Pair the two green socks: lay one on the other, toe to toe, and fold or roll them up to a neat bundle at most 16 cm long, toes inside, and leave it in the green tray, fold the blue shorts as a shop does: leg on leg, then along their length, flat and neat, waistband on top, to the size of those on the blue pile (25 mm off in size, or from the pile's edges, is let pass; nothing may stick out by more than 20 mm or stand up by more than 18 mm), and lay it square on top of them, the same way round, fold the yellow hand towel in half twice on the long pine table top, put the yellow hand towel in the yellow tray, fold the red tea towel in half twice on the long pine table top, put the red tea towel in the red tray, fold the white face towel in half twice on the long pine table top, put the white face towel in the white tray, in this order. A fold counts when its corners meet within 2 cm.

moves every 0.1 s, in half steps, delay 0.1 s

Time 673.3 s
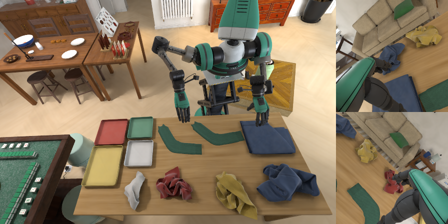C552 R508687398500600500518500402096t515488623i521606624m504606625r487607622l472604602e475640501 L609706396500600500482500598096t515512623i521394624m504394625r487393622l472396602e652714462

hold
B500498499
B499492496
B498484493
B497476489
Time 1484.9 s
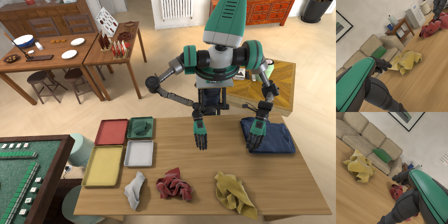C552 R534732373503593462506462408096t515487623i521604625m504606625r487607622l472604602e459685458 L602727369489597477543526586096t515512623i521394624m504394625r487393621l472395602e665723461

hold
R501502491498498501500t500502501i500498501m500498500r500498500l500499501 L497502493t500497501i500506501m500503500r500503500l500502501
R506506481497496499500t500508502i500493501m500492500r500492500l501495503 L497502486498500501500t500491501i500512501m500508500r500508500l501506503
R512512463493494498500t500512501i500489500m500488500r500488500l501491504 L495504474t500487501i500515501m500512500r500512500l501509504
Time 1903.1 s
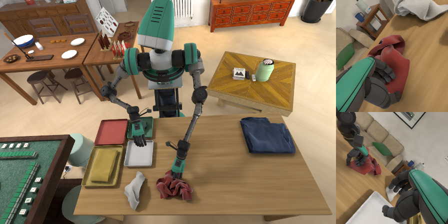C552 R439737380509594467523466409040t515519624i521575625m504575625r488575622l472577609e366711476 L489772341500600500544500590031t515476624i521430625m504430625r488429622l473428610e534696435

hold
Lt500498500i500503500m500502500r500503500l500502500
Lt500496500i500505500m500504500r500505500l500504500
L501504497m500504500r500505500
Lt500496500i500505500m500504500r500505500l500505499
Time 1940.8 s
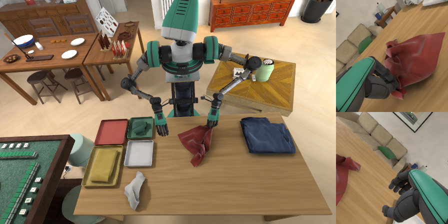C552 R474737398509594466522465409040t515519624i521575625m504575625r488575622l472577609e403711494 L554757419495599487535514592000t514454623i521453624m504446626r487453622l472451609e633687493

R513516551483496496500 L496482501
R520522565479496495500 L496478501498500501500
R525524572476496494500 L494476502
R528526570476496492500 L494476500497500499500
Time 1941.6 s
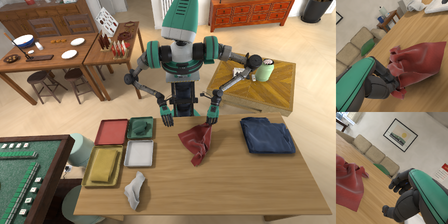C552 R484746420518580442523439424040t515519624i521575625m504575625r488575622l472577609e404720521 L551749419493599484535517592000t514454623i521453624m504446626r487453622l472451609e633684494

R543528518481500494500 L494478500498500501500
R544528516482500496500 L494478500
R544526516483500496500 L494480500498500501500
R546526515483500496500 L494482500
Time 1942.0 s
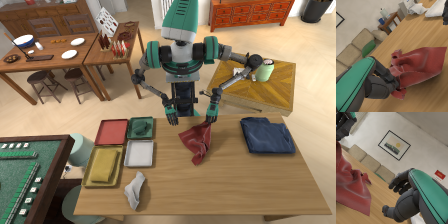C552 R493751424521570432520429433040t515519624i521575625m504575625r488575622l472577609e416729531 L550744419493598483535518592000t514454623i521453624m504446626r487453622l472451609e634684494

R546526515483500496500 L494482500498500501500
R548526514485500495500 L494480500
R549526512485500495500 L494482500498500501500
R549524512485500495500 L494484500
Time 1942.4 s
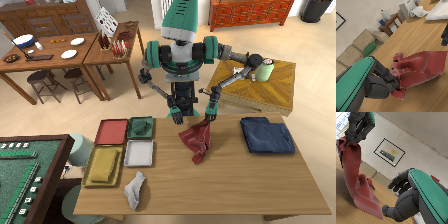C552 R503757427523561424518421441040t515519624i521575625m504575625r488575622l472577609e429735537 L549740419493598482535519592000t514454623i521453624m504446626r487453622l472451609e634683493

R547522512486498497500 L494484500498500501500
R544520509490498497500 L494486500
R537516508492500496500 L494490500
R526510505495500498500 L496492500
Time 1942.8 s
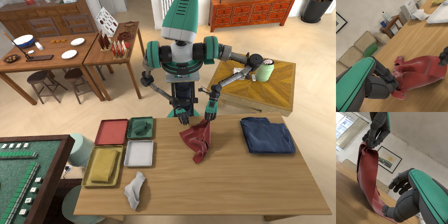C552 R513762429525553419516415450040t515519624i521575625m504575625r488575622l472577609e433737532 L547737419492598481535521591000t514454623i521453624m504446626r487453622l472451609e633683493

R516506503
L498498501
hold
hold
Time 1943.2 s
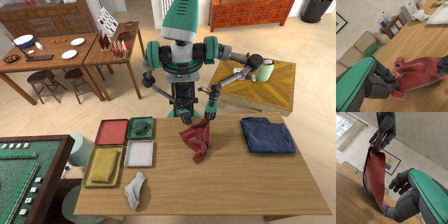C552 R517763429525551418515414452040t515519624i521575625m504575625r488575622l472577609e436738530 L547736419492598481535521591000t514454623i521453624m504446626r487453622l472451609e633683493

hold
R502500499t500496500i500503500m500504500r500504500l500504500
R506500498498502501500t500491500i500509500m500509500r500509500l501506500
R511500494498504501500
R515502488500506500500l500505500
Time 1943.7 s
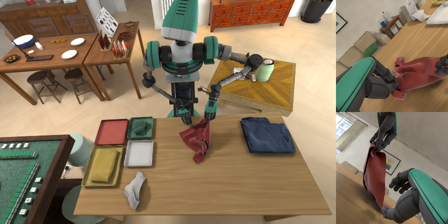C552 R518763429525550417515413452051t515514624i521580625m504580625r488581622l473581609e436738530 L547736419492598481535521591000t514454623i521453624m504446626r487453622l472451609e633683493

R518502485502506499500l500504500
R517502483500508500500
R515500482
R511500479500504500500
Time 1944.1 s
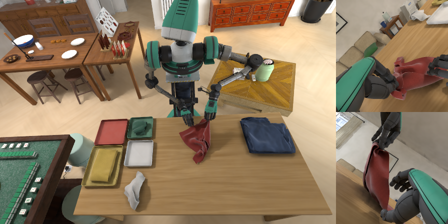C552 R522764425520550416512413451058t515510624i521583625m504583625r488584622l473586609e442740528 L547736419492598481535521591000t514454623i521453624m504446626r487453622l472451609e633683493

R505500474
R504502471
R501502470
R501500468
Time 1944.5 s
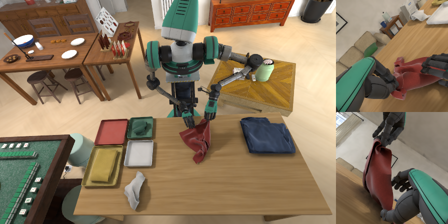C552 R523764420519550416511414451058t515510624i521583625m504583625r488584622l473586609e446741525 L547736419492598481535521591000t514454623i521453624m504446626r487453622l472451609e633683493

R498500473
R495500476
R492500484
R486500490
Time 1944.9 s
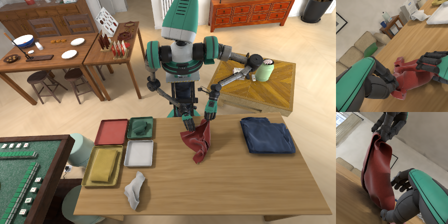C552 R522764414520550416511414451058t515510624i521583625m504583625r488584622l473586609e447741520 L547736419492598481535521591000t514454623i521453624m504446626r487453622l472451609e633683493

R479500495500498500500
R475498496500496500500
R473498495500494500500
R470498494
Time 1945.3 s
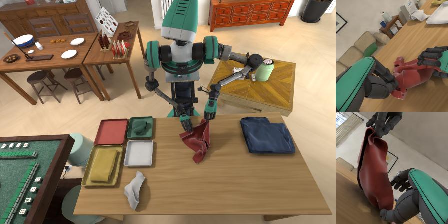C552 R518764413521550416512414451058t515510624i521583625m504583625r488584622l473586609e443741520 L547736419492598481535521591000t514454623i521453624m504446626r487453622l472451609e633683493

R470498494500496500500
R474498495500496500500e479494501
R474498495
R474500495500498500500
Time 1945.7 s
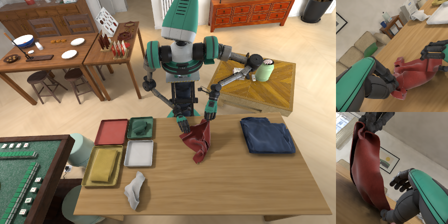C552 R512764411524550417514414452058t515510624i521583625m504583625r488584622l473586609e438739519 L547736419492598481535521591000t514454623i521453624m504446626r487453622l472451609e633683493

R478500493500496500500
R483498494
R488498496
R492500496
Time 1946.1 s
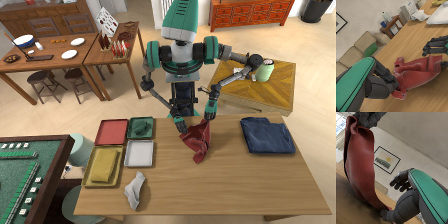C552 R508764410525550417515414452058t515510624i521583625m504583625r488584622l473586609e433738519 L547736419492598481535521591000t514454623i521453624m504446626r487453622l472451609e633683493

hold
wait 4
R501498502
hold
hold
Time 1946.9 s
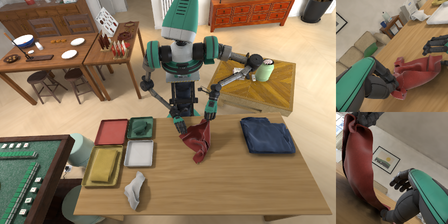C552 R507764410525550417515414452058t515510624i521583625m504583625r488584622l473586609e433738518 L547736419492598481535521591000t514454623i521453624m504446626r487453622l472451609e633683493

hold
B495500500
B483500501
B468500501
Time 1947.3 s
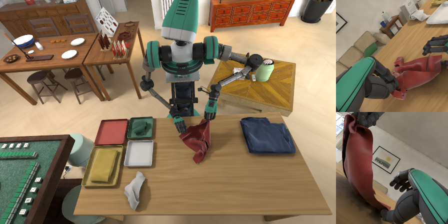C552 R507764411525551418515414451058t515510624i521583625m504583625r488584622l473586609e433738519 L547737420492598481535520591000t514454623i521453624m504446626r487453622l472451609e633683493

B458500501
B455500501
B462500501
B477500501
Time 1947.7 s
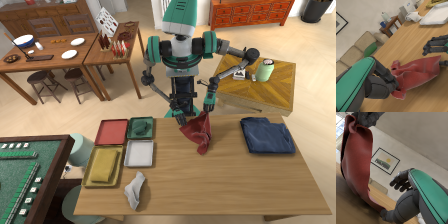C552 R508763430525550417515413452058t515510624i521583625m504583625r488584622l473586609e433738535 L547736439492598480535521591000t514454623i521453624m504446626r487453622l472451609e634683510

hold
hold
R501504491
hold
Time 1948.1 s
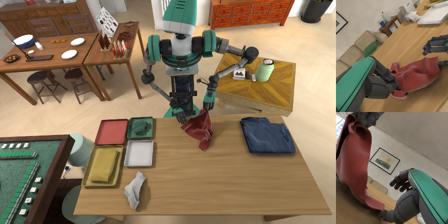C552 R508764432525551418515414452058t515510624i521583625m504583625r488584622l473586609e433738540 L548737441492598481535520592000t514454623i521453624m504446626r487453622l472451609e634683516

L499494509
hold
hold
hold
